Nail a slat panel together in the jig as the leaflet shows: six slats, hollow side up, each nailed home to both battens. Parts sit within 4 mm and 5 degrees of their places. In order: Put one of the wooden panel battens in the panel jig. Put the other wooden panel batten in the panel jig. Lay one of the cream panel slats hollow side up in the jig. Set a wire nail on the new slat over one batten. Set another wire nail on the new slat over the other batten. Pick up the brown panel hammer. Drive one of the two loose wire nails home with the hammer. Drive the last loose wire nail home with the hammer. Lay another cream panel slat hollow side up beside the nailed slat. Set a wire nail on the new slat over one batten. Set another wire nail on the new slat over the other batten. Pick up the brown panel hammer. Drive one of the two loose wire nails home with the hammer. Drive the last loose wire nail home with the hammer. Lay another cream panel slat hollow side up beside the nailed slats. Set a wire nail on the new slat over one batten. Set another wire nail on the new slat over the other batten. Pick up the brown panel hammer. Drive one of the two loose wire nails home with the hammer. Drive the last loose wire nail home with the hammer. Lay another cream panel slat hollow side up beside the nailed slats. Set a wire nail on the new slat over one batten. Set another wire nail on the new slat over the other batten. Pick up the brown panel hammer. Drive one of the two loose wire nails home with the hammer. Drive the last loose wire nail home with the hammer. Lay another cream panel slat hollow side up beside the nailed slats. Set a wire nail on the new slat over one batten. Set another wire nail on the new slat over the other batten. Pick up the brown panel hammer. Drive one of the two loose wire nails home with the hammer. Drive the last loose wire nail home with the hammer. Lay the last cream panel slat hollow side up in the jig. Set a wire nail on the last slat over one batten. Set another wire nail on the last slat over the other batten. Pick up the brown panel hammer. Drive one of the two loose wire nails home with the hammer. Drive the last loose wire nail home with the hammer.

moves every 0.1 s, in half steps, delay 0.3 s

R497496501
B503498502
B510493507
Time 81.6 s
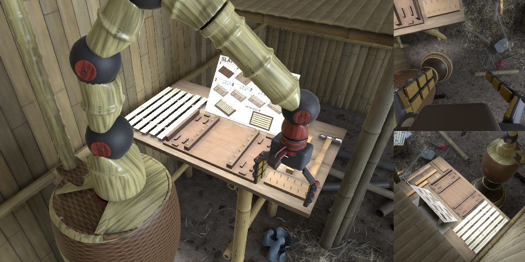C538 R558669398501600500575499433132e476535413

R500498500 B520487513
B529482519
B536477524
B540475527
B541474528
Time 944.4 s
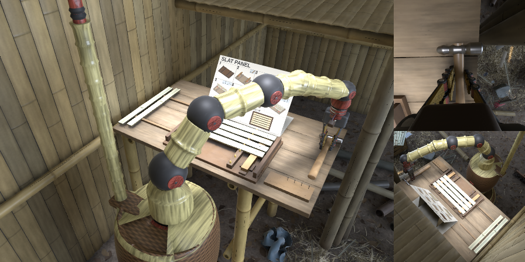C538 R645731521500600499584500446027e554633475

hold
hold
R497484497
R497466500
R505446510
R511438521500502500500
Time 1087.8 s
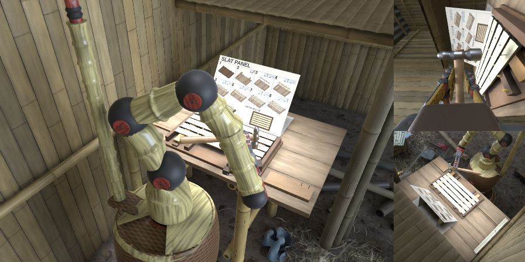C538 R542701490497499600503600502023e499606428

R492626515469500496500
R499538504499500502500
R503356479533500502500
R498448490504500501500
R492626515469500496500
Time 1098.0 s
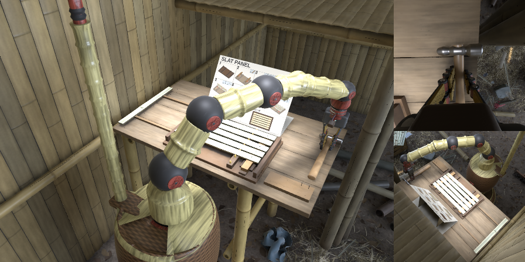C538 R645731521500600500584500446022e554634474

hold
hold
hold
hold
R497484500
R499466501
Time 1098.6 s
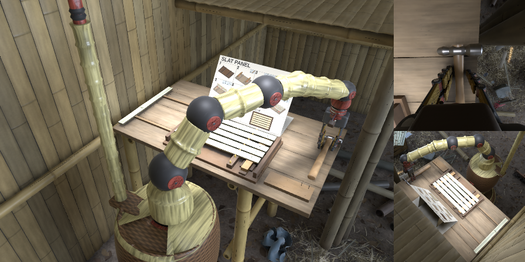C538 R645731521500600500584500446042e554634475

R505446510500502500500
R511438518
R511450521500504500500
R510468519
R504484511
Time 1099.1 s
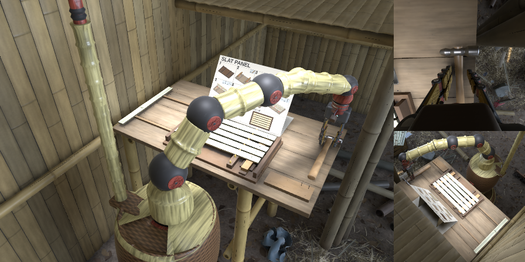C538 R646724522500600500584500445042e554632475

hold
hold
hold
hold
hold
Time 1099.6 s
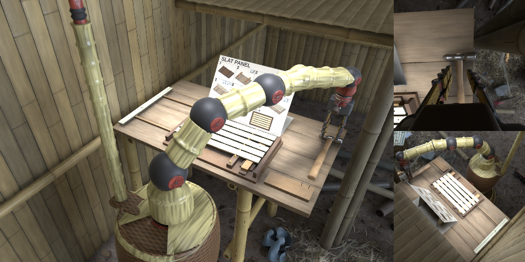C538 R648718526500600500583500444042e556633477

hold
R501510499
R504526498500502500500
R501540499
R499540499
R496536499
R499526499
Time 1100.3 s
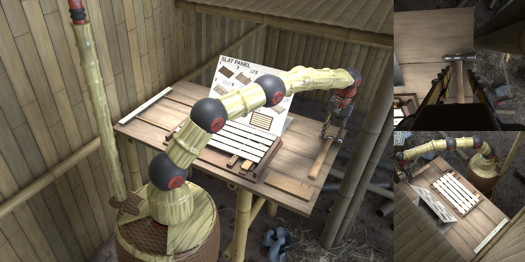C538 R649721526500600500583500444042e557635477

R499514499
hold
R496496499
R496494499501500499460
R497496500501500499460
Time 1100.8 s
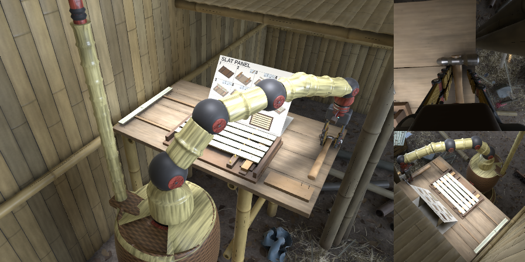C538 R649730526499600500582500443042e558639478

R497496500500500500460
hold
hold
R497494497500500500463
hold
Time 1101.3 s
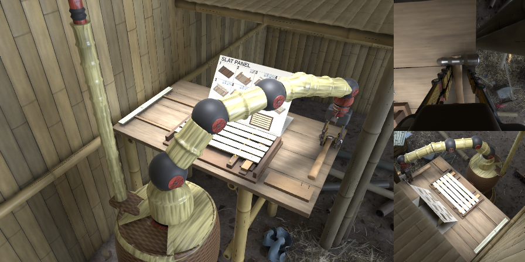C538 R649730526500600500582500443042e558639477

R499494499
hold
hold
hold
hold
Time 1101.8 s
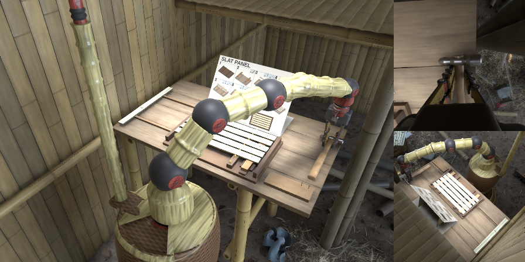C538 R649731526499600500583500444024e558639478

hold
hold
R496492499
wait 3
R497472500
R496448499
R487422494503500503500
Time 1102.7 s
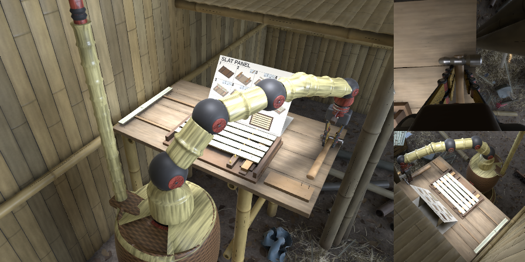C538 R649731526499600500582500443024e558638477

R475412486507502507500
R460422478514506515500
R447438469519510524500
R438454464522510530500
R437456463523510528500
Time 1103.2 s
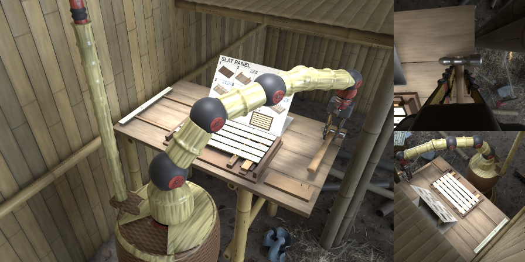C538 R647720525498600501582502443024e555631475

R433454465523510528500
R433454465523510528500
R433456465522508530500
R433462465523508531500
R430464468523510528500
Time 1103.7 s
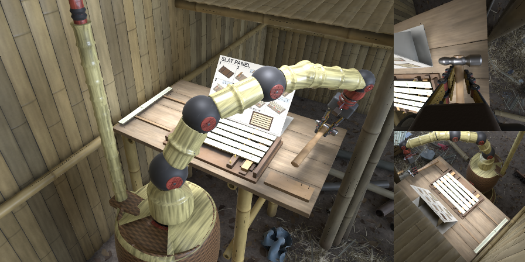C538 R633707517479596520574529440024e551620463

R429466469526512525500
R429468472528514520500
R430474473529516515500
R430478476529518515500
R429480478529518515500
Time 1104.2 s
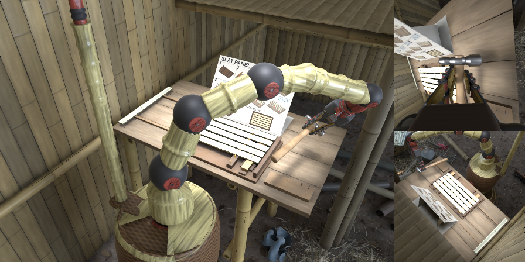C538 R616698508460581542558558443024e545612451

R429482478529518515500
R428484479531518514500
R428484479531518514500
R428484479529518512500
R429484478529516512500
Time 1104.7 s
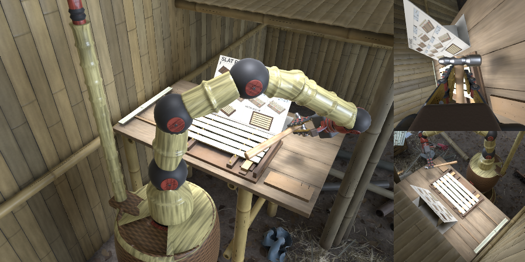C538 R597692502460558570539581455024e532604441

R428484479531516514500
R429484478531516514500
R429482477529518512500
R429482478529518512500
R428484479531516514500
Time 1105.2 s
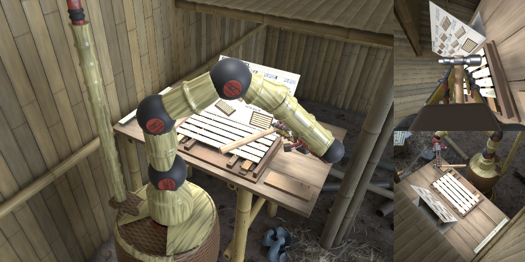C538 R578689496469532589523594474024e519600434

R429484480531516514500
R431484479529516512500
R431484479529516512500
R432484480528514511500
R447488485523512507500
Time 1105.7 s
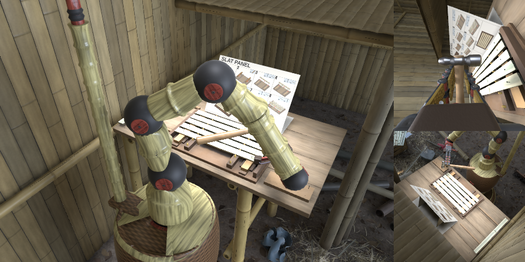C538 R560686491483504599510600498024e509600429

R464490490516508506500
R481494494
Re471520506
R499496499501498499500
R497496500
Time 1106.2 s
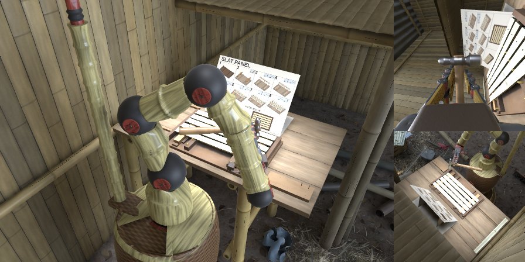C538 R545683486497482598502598518024e504601427

hold
hold
hold
hold
hold
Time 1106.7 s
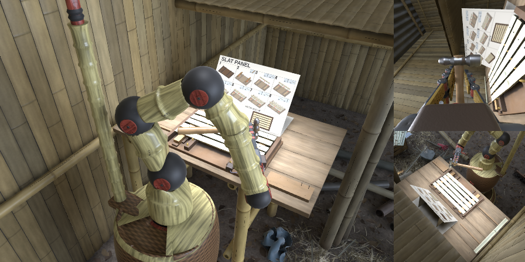C538 R545683486497481598502598519024e502603427

R499498499
R499498499501500501500
hold
Re482506505
Re480506504
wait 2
R499498501
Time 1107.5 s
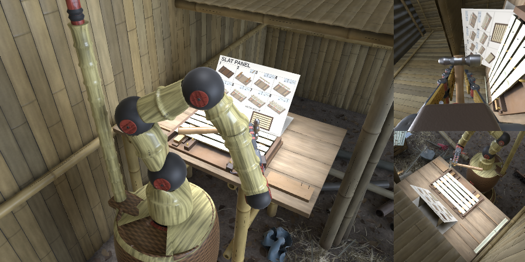C538 R545683486497480598502598520024e502603427

R500522506496500499500
R503634524467502498500
R503710532449502498500
R499550507489502501500e510520501
R497358476530502502500
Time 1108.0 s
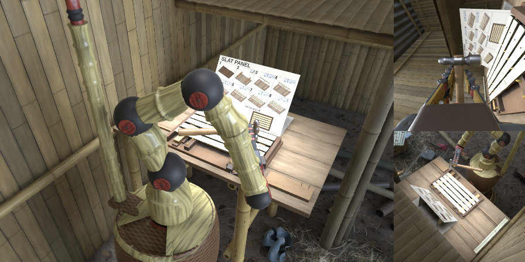C538 R545688487497484599503599516024e502604427

R494452489503500500500
R493632517469498499500
R502544507497500503500
R503360479533502502500
R495452490504500498500
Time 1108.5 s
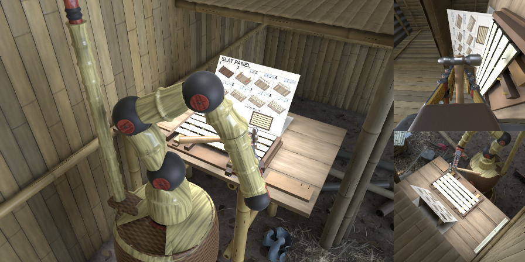C538 R544701489497497600504600504024e503606427

R490628518467498498500
R499540507497500500500e517528502
R503360479533500502500
R496450489503500500500
R491630516469500499500
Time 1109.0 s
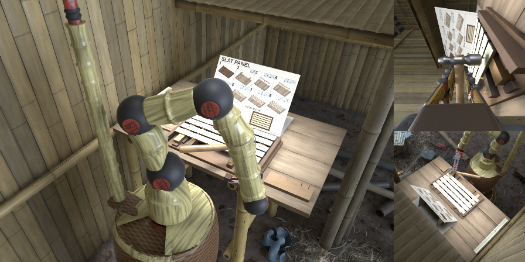C538 R544710491497499600504600501024e510611427

R499542507499500501500
R502362480533500502500
R497450492501500501500
R490628518467500498500
R498540506497500500500e516528500
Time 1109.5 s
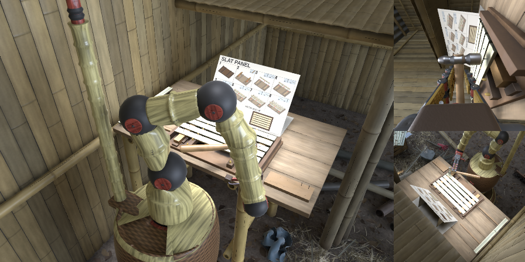C538 R546702489498492600502600508023e511613427

R501360477533500502500
R498450490503500500500
R493628517467500498500
R499540507497500500500
R500360479531500501500
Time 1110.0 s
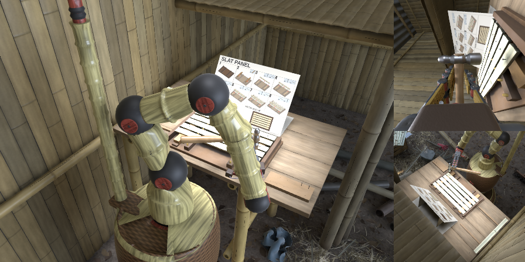C538 R545693488498489599502599511023e505608427

R496452489503500500500
R491630516467498498500
R499542507497500500500
R502360480533500502500e444460504
R496450489503500500500e465474501
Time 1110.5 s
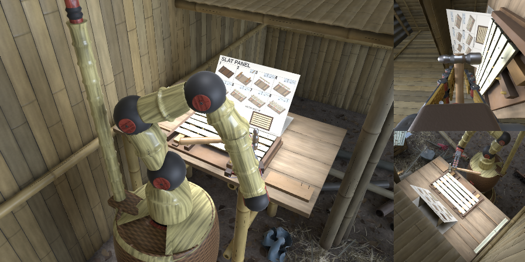C538 R544702489497496600504600504023e504606427

R488628516467500498500
R499540507496500502500
R503358479533500502500
R498452490503500500500
R491628516469500496500
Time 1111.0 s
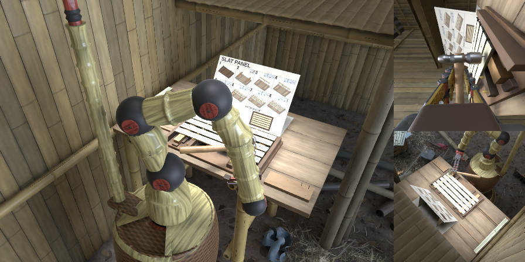C538 R544711491497499600504600501024e509612427

R498538506497500500500e516524500
R500358479531500501500
R495450490501500501500
R491628516467498498500
R500540506496500502500
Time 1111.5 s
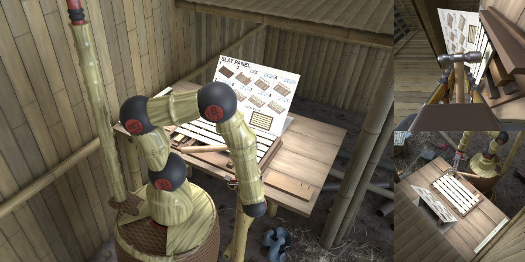C538 R545703489498492600503600508023e511613427

R503338476536500502500
R494316471534500501500e425434506
R486414485
hold
hold
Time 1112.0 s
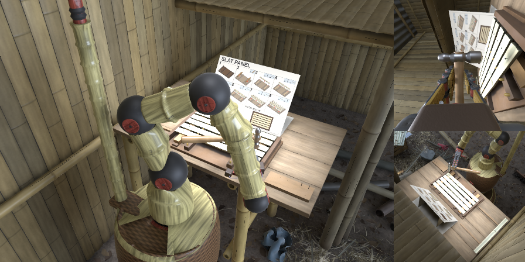C538 R545689487498485599502599515023e505607427

hold
hold
R494494498
hold
hold
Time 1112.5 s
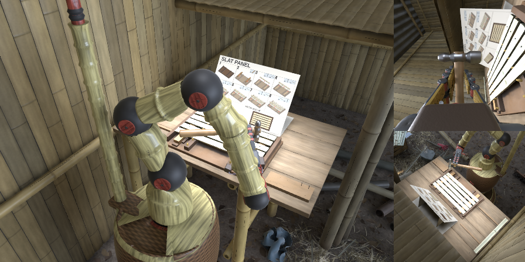C538 R544685487497481598502598519023e502605427

hold
R496494502499498499500
R493516507490498499500
R496628523465500501500
R498708530449502500500
R498550506489500501500
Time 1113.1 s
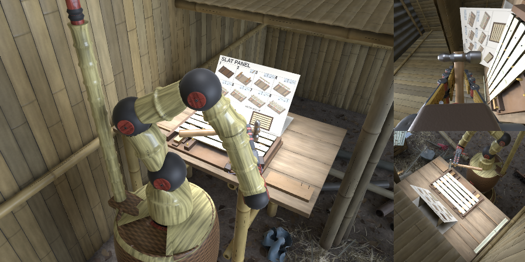C538 R543685487497482598503598518023e501604428

R497358479530500500500e442456505
R496452489503502500500
R491630516467500498500
R500540506497500503500
R503358481533500502500
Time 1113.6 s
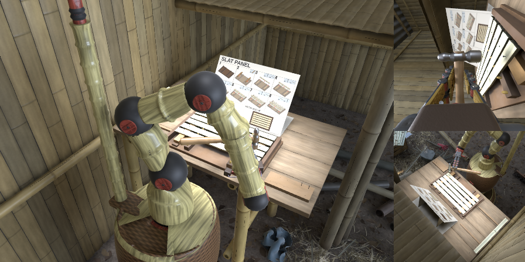C538 R543693489497492600503600509023e503606428

R498450490503500500500
R490628515469498496500
R498538506499500501500
R502358480533502502500e445460505
R498450490503502500500
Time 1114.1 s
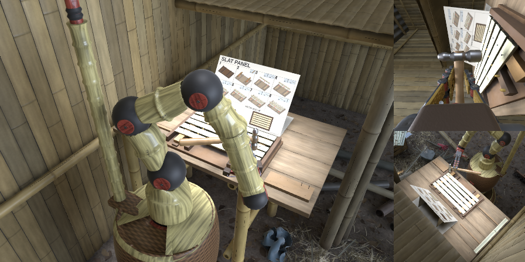C538 R543697489497496600503600504023e502605428

R490628515469498496500
R499538507496500502500
R504356480531500504500
R498450490503500500500
R490626515469498496500
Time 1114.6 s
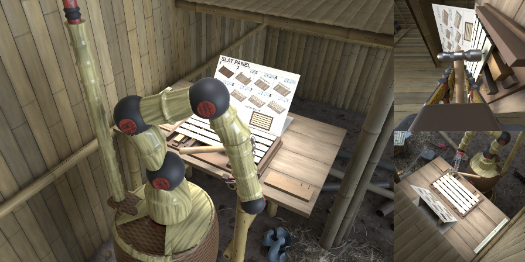C538 R542712491496501600504600499024e508611427

R498538506497500500500
R502356480533502502500
R498448490501502501500
R488626513467498498500
R499536504497500500500e510528501
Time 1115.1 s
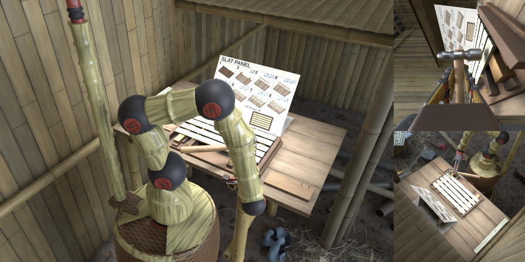C538 R543703490497495600502600505023e510612427

R503356479531500501500
R498450490500500500500
R490628515467500498500
R499538504499500502500
R503334476538500502500
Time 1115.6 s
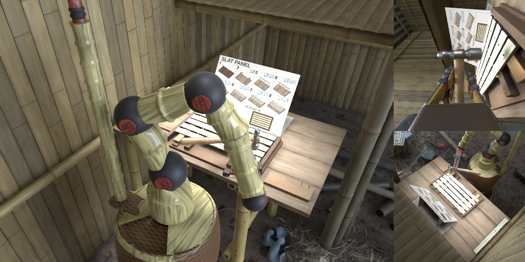C538 R543697489497493600502600507023e503607428

R498316472534500501500e427438507
R488414487518498497500
hold
hold
hold
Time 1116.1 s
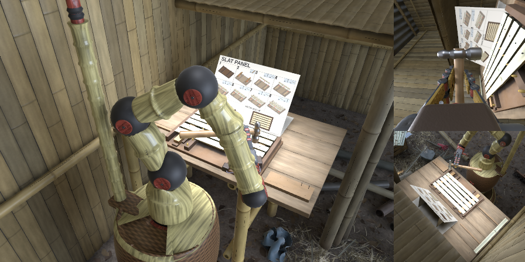C538 R541686487497486599502599514023e498602428

R497492497501500499500
hold
hold
hold
R496494502
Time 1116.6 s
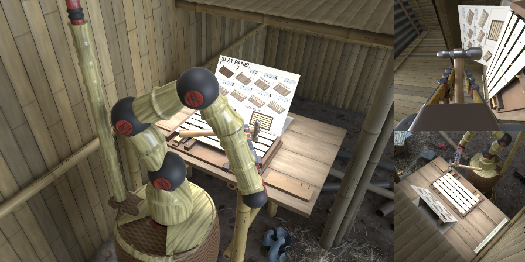C538 R542686487496483599502599517023e499603428

R496516507493502499500
R499628523466504499500
R500710527449502498500
R499552504489500501500
R497358479528500501500
R495450490503502500500
R491630516470500498500
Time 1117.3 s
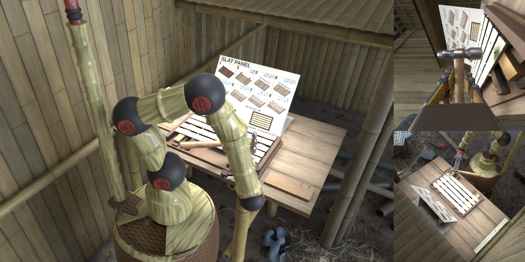C538 R541703491497498600503600502023e507610428

R499542507499498502500e521530500
R503360481531500501500
R496450489501500499500
R488628514467500498500
R498540506499500502500
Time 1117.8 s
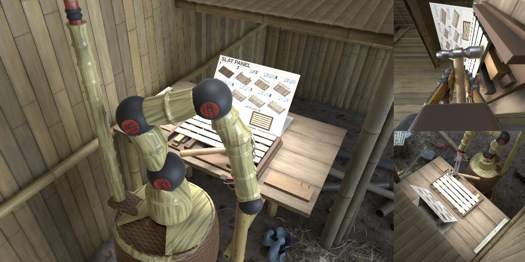C538 R541709492497499600503600501023e508611428

R503358481533500502500
R498450490503500500500
R490628515469498496500
R498538506497500500500
R502356480531500501500e439458505
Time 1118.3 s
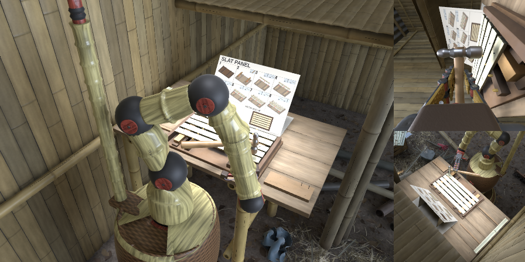C538 R542703491498496600502600504023e502606428

R496448489503500500500
R488628514469500496500
R498538506496500502500
R503356481531500501500
R498448490504500501500
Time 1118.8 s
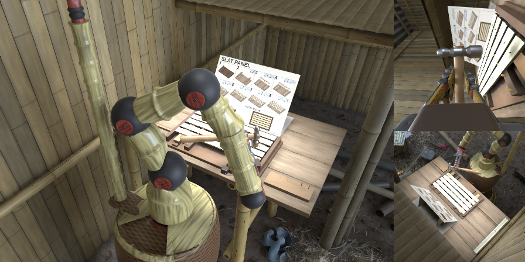C538 R541698490497497600504600503022e500605428

R489626512470500498500
R496536505496500502500
R502356480531500501500
R498448490503500500500
R491628513470500498500
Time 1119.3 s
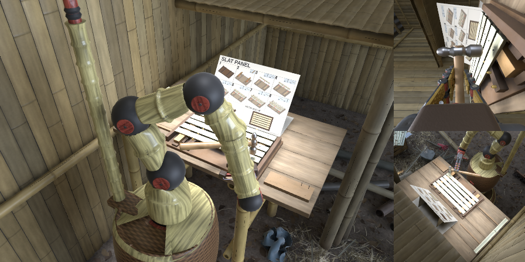C538 R539710491497503600503600497022e507610428

R499536504497500500500e511528502
R502356480531500501500
R496450489501500501500
R491628513467500498500
R500536506497500500500
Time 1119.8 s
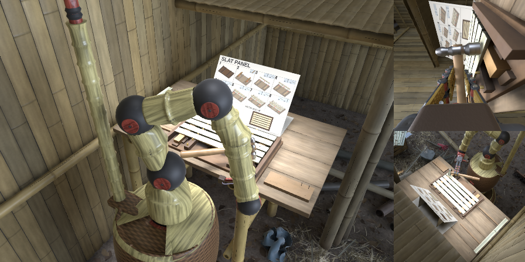C538 R540709492498499600503600501023e507611428

R502356480531500501500
R499450489501500501500
R491626513469498499500
R498536506499500502500
R502356480531502501500
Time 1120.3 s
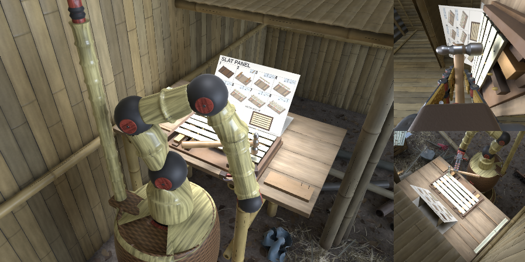C538 R540704491498497600503600503022e502606428

R499450489503500500500
R491626513469498496500
R499538504497500500500e510530501
R501334477536500502500
R494314471534500501500
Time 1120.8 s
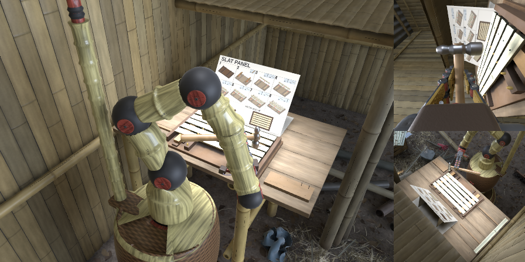C538 R539698490498497600503600503022e501604428

R488412487520498496500
hold
hold
hold
hold
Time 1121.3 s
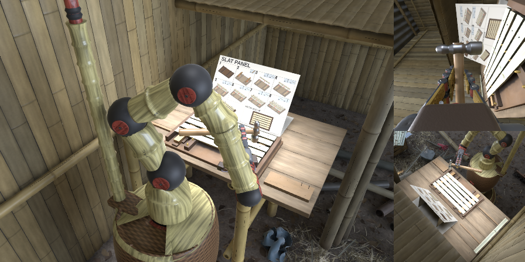C538 R538686488498486599503599514022e496602428

hold
hold
hold
hold
R499496501
